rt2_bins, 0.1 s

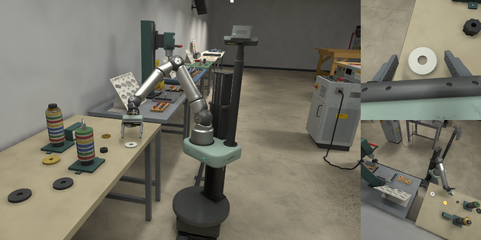R 493 -118 54, 47 57 -68, 77 -64 0, 88. Base. Camera 1170 996 601, -65 -69 -33, -74 67 3

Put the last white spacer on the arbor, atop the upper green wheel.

0 130 130 120 128 128 128 51 128 128 128
